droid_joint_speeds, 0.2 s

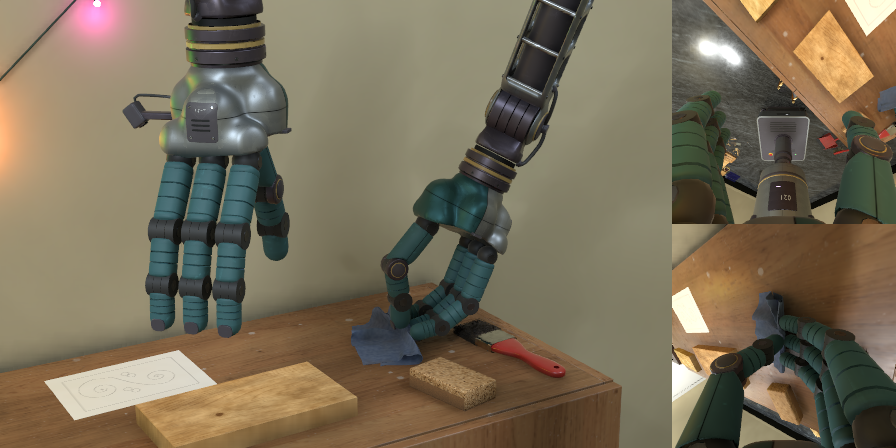R joints 25 43 -19 101 60 30 53, 681 -500 39, 41 27 -87, -73 -48 -49, 0, tips 0 -15 232, 37 5 234, 0 12 236, -37 3 233. L joints -26 47 -12 79 -12 60 114, 757 -7 273, 0 0 -100, 0 -100 0, 202, tips 0 120 232, 37 -117 234, 0 -117 234, -37 -117 234. Torso joints 134. Camera 294 1078 677, 29 -91 -29, -95 -30 -3

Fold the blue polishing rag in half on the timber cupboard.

[-0.13, 0.02, -0.10, -0.03, -0.12, -0.02, 0.14, 0.88, 0.000, -0.125, 0.012, 0.000, 0.117, 0.007, 0.000, 0.120, 0.007, 0.000, 0.114, 0.008, 0.00, 0.00, 0.00, 0.00, 0.00, 0.00, 0.00, 0.00, 0.000, 0.000, 0.000, 0.000, 0.000, 0.000, 0.000, 0.000, 0.000, 0.000, 0.000, 0.000, 0.000]
